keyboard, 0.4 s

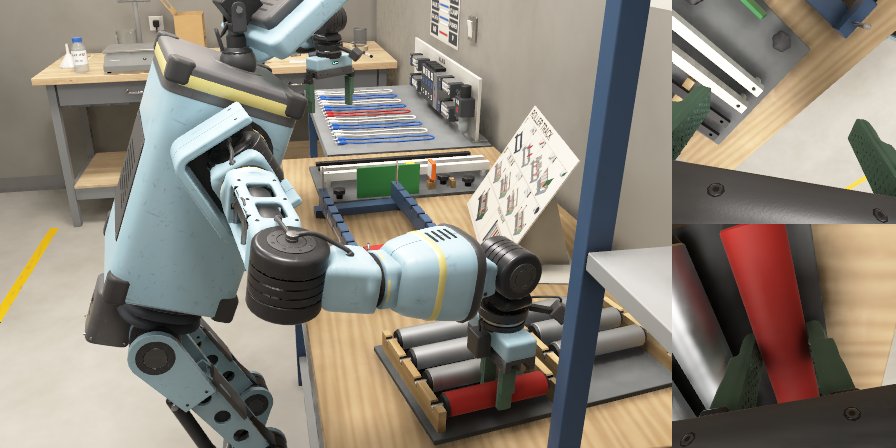R 222 641 818, 0 100 -1, 30 0 -95, 35. L -24 418 1696, 0 100 0, -78 0 -62, 110. Base. Camera 682, -1 41 91, 100 2 0

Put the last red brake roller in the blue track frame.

R> r70 w2 x9
